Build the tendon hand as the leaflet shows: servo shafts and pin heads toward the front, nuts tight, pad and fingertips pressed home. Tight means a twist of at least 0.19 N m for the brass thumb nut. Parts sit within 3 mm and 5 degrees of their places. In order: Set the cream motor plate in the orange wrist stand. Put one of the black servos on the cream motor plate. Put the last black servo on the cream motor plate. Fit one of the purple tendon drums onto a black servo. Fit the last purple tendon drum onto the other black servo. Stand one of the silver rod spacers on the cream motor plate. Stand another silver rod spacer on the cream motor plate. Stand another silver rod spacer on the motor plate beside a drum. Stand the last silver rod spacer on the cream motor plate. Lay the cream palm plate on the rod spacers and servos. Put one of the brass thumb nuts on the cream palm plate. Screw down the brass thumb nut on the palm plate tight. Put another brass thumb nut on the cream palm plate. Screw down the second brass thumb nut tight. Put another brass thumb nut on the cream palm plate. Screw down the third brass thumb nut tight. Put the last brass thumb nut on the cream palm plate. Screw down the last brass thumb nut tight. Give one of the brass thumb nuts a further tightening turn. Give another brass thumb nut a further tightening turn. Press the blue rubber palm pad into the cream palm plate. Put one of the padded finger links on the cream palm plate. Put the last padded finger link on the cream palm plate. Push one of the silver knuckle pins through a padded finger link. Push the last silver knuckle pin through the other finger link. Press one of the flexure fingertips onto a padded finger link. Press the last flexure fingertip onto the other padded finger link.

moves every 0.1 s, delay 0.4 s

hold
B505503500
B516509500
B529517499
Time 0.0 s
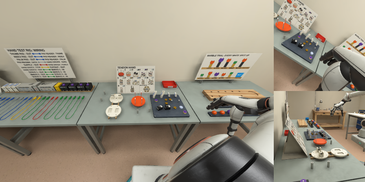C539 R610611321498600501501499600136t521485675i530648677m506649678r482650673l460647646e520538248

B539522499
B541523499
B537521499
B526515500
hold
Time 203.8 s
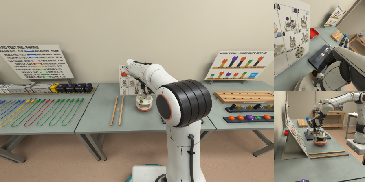C539 R521627398500600503596499527006t522546676i522586678m509562605r486557593l470555585e524544289

hold
R502500500
R505500503
R506500506
R502499508
R499499511
R501500513t505506500
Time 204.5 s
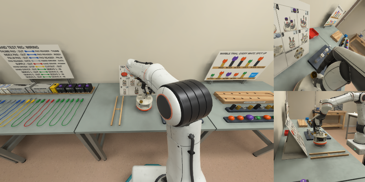C539 R522627398500600503596499527008t522545677i522587678m509562605r486557593l470555585e524544289

R502501511t506508499
R493501502t506510499
R485501493t504512498
R490499488t502509498
R500499487t499500499i500499499
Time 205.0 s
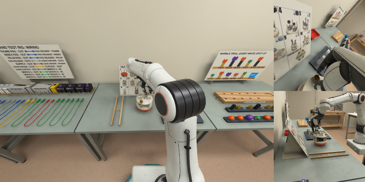C539 R522627403500600502596499527014t518539678i522587678m509562605r486557593l470555585e523546293

R500501485t498496500i501495498
R499500488i501493498
R508500497i501491498
R516499506i501490498
R511499510i500493498
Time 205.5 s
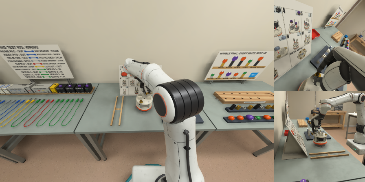C539 R519627400501600503596499527005t524550676i521592679m509562605r486557593l470555585e522545291

R503499511i499500500
R503500513t503506499i500503501
R504499512t504508499i499504501
R494499502t505511499
R486499492t504514498
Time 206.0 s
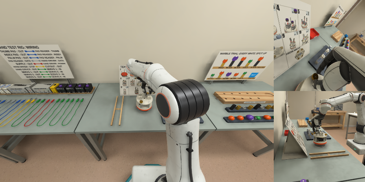C539 R522627400500600502596500527011t519540677i523584677m509562605r486557593l470555585e524545291

R490498486
R499498486t499501500
R500500485t498496500i500496499
R499500487i501494499
R504500493t499497500i501493499
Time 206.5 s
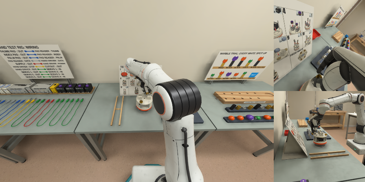C539 R518628402501600503596499527005t523549676i522590678m509562605r486557593l470555585e522546292

R509500500t500495500i501495498
R506500507t500493501i500500499
R501499509499497500500i499504499
R499499506500484500500t500497500i499505500
R500499502501470500500i499504501
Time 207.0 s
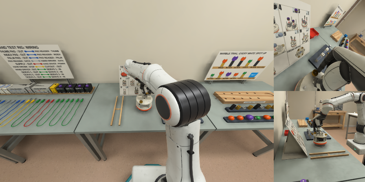C539 R519627398501600503596499527008t521546676i522590679m509562605r486557593l470555585e523544289

R501498498501465500500
R501498498501468501500
R501498498501481501500
hold
R501499499501499500500
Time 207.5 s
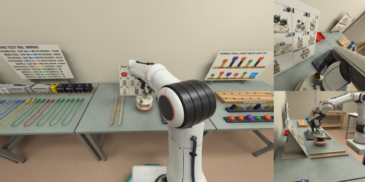C539 R521628401500600502584499554016t521540676i522592678m509562605r486557593l470555585e527541282

hold
R501499499t500502500i500498500
R500501499501500498500t500504500i500495499m500500499l500501499
R499502500501500496500t500502500i500498499m500500501
Rm500500501
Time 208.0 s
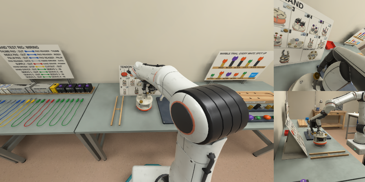C539 R521628400499600502569499572016t521540676i521593678m509562605r486557593l470555585e529540277

R501501499500500498500i499501500l501500500
hold
R501501499500500500500t500502500i499499500
Rt500504500i500496500
Rt500504500
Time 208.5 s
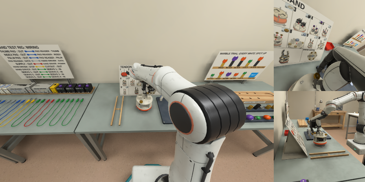C539 R521628400503600503569496572013t521542676i522590678m509562606r486557594l469556584e528540278

Rt500504500i500496500
Rt500504500i500495500
Rt500504500i500495500
Rt500505500i500494500
Rt501505499i501495499m500500499
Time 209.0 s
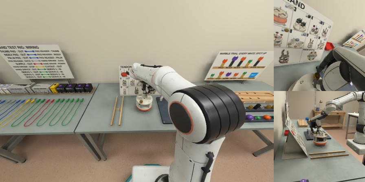C539 R521628400503600503569496572010t521544677i522588678m509562606r486557594l470556584e528540278

Rt501513496i502487496m500500495r500501497l500500497
Rt502522493i504480492r500500496l501500496
Ri503480493m500500495r500500496
Rt502521494m500500495r500500496l501501496
Rr500501496
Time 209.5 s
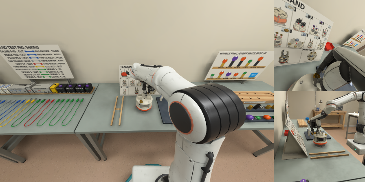C539 R521628400503600503569496572004t521547677i522583679m509562606r486557593l470556584e528540278

R501502499m500500496r500501496l500501497
R501503499501504500500m500500496r500501496l500501497
R501503499501521500500
R501503500501539500500m500500496r500501496l500501497
R499504501502546500500t504521493m500500496l500501497
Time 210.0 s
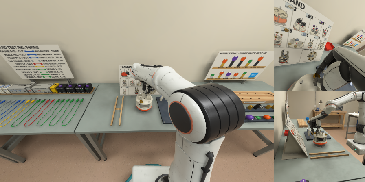C539 R521628400503600502569496572002t520549676i523582678m509562598r486557587l471557578e528540278

R499503502502546500500
R499503502501546500500t509520494i503482493m500501496r499502498l500501498
R498502504501543500500
R499502504501541500500
R500502504500528500500
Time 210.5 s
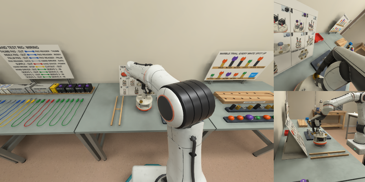C539 R521628401504600504594495533000t514550676i523580678m509563593r486559581l470558574e523544290

R500502504500512500500
Rr500501500
Ri503481493
Rt513509498
Rt512505500i503485495m500499502r500499501l500500502
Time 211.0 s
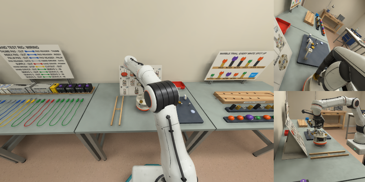C539 R520628401506600503591496459000t508559672i523581678m509564589r485561579l469559572e518559312

R501502504t510493502i501497498m500500506r500500505l502497504
Rt509483504i499509500m500497511r500497511l501497507
Rt509480505i498511500m499499509r500498507l501497510
Rt510482504i498510500m499500509r500499507
Rt510491502i499504500m499500506r500498505l501500505
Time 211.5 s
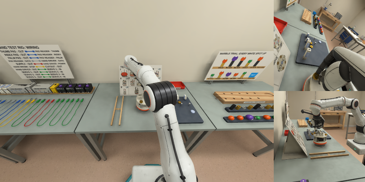C539 R520628401505600502591496458000t508560672i523583678m509563591r485561581l470558574e518559312

Rt508495501
Rt507497501m500500502r500499502
Rt503500500i500499500
R501501499t500501500
R501500499499500499500t498502500
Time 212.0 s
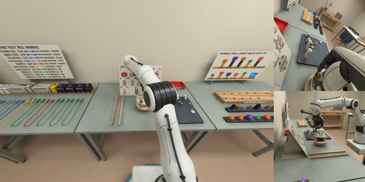C539 R520628402505600503591496459018t520539676i522595678m509562604r486557593l470555584e518560312

hold
R501500498t498502500
hold
Rt499501500
hold
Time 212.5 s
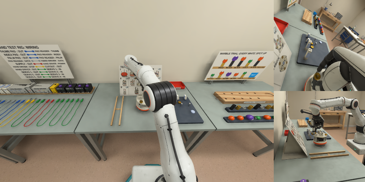C539 R520628402506600503591496459018t523539677i522594678m509562605r486557594l470556585e518560312

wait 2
R501499499500500502500
R501498499499498504500
R502498499499484503500
R502498499500468501500
R500498498500459501500
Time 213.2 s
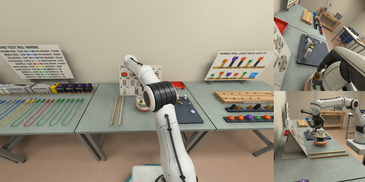C539 R520628402505600502591496459017t521540677i522594678m509562605r486557594l470556585e518560312

R500498498501457500500
R500498499501455500500
R500498498501455501500i499499500
R498498502500466503500t500505500i500495500
R496499509499485506500
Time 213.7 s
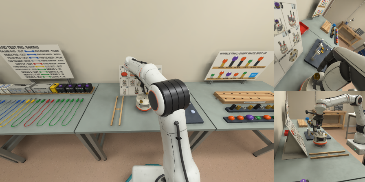C539 R520628401501600501600499506016t522540677i522593678m509562605r486557594l470556585e520551301

R495500508498497506500t500501500i500498500
R497499498t500508498i501491498m500500498r500500498l500500499
R499498491t500502500i500498500m499500500r501500500l500499500
R500498491t500506498i501493498m500500499r500500499l500500499
R501499491t501509497i502486495m500500496r500500496l501501496
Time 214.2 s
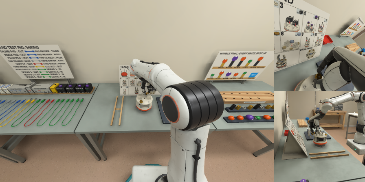C539 R519628403494600497581507558010t522544677i522589678m509562605r486557594l470556585e526543286

R502499491t500498501i500496499m500500501r500500501l500500501
R502500490i499495499r500500502
R502501490t499498501i500491498m500500502r500500502l500500502
R501501492t499498501i499493499m500500501r500500501l500500501
Rt499499500i500491498
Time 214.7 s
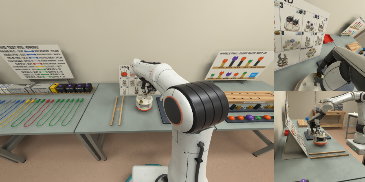C539 R519628400493600498581506558004t523551675i523591679m509562603r486557591l470556582e527541283

Ri501490498
Rl501500500
hold
hold
hold
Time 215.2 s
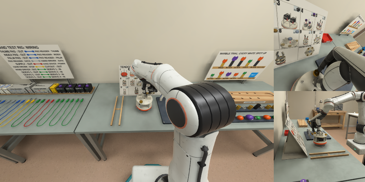C539 R520628398494600498582506557009t521546677i521591679m509562606r486557594l469555585e528541281

R502501497
R505501496
R507500500
R506501506i500498500
R502500510i500499500
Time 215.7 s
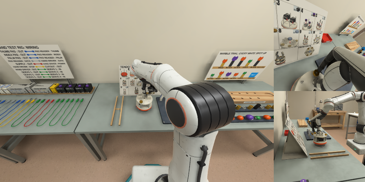C539 R520628398494600498582506557009t521546677i521590679m509562606r486557594l470555585e528541281

R496500511
R492500511i500501500
R491500509t504504499i500502500
R493500501t504505499
R495500492t502502500
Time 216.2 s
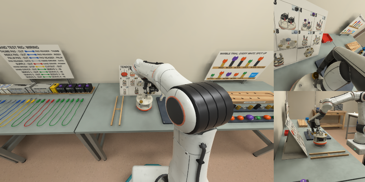C539 R522628400493600497582507557009t518543677i522585678m509562606r486557594l470555585e528541283

R498499489t500499500
R501499491
R503499491t499499500
R505499491i500495499
R506499491i500493498
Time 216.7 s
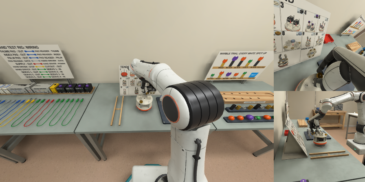C539 R518628401494600498581506558008t522547676i522590679m509562606r486557594l470555585e527542284

R506500493t500496500i500497498
R507499498t500494500i500500498
R505498503i500501499
R501498507i500502500
R498498507i500503501
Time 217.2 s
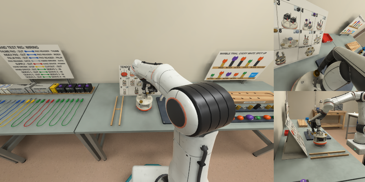C539 R521628398493600498581506558010t521545676i521590678m509562606r486557594l470555585e528541281

hold
hold
hold
Ri499501500
R501497499t500499500i499502500
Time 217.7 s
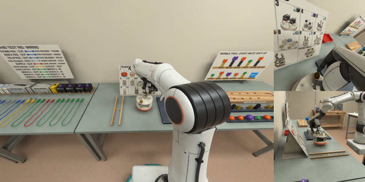C539 R521628400493600498582507558016t521540676i522592678m509562606r486557594l470555585e528541283

R502484499500502500500
R507472499500506500500
R523479497500512500500
R539494495500516499500
R548505495500518499500
R550508496500518498500
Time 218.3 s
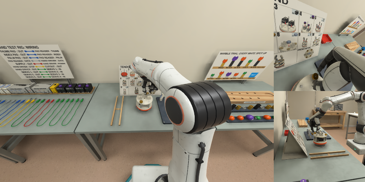C539 R521624400493600498583507556017t521539676i522593678m509562606r486557594l470555585e528541283

R549511497499518498500
R547511498499518498500
R547510499500519498500
R547510498500519497500
R546509496500518497500
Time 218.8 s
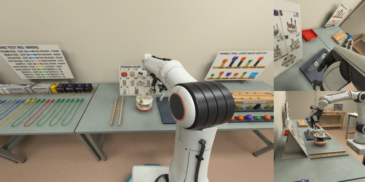C539 R545623399494600500597506525018t521539676i521594678m509562606r486557594l470555585e532542286

R545509495500518498500
R545510495500518498500
R546512496500518498500
R546517497499519498500
R541521497499518498500
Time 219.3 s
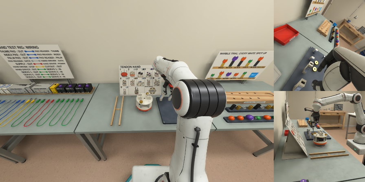C539 R568628398497600502600503493018t521539676i521594678m509562606r486557594l470555585e536545293

R530525497500515498500
R517524497500512498500
R507515498500507498500
hold
hold
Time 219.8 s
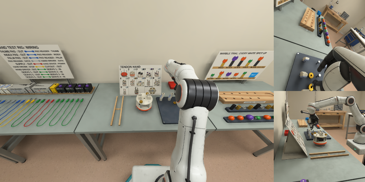C539 R591638396500600502592501460018t521539676i521594678m509562606r486557594l470555585e543552304

R499499499
hold
R500503499
R499510499
R499516499
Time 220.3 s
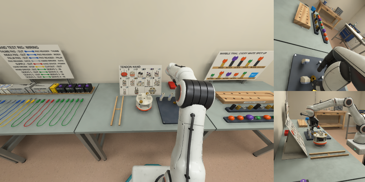C539 R594643396501600502588499452018t521539676i521594678m509562606r486557594l470555585e545556309

R499516500
R500510500
hold
hold
hold
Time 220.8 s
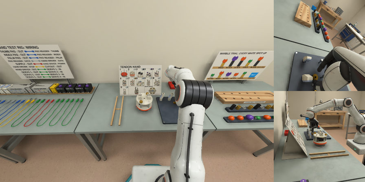C539 R594649396501600501588499452018t521539676i521594678m509562606r486557594l470555585e545556310

Rt500505500i500496500
hold
Ri500496500
Rt500504500i500496500
Ri500496500
Rt500504500i500496500
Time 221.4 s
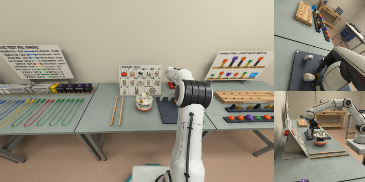C539 R594650396501600502588499452014t521541676i522592678m509562606r486557594l470555585e546557310

Rt500500499i500499500
Rt500505498i501494498m500500498r500500498l500500498
Rt501511497i502489497m500499495r500500496l500500496
Rt501515496i502486495r500500496l501500496
Ri502488496m500500495r500500496l501501496
Ri502487496m500500495r500500496l501501496
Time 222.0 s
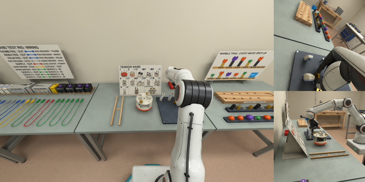C539 R594650396501600502588499452008t521545677i522588678m509562606r486557594l470555585e546557310

Ri501489497r500500496
Rt500505499i500495499m500500496r499501496l500501497
R500499499t501507498i501494498m500500496r499501496l500501497
R499493499t501509498i501493498m500500496r500501496l500501497
R499487500t501510497i501492497m500500496r500501496l500501497
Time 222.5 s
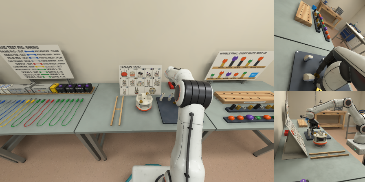C539 R594650396502600502588499452000t522552674i523580676m509562599r486557588l471556579e546557310

R499482500i501492498m500501496
R500485499r499502498l500501498
Rt502511497m500502498l500501499
R500498499i501491497r499502499
Rt502512497r500502499
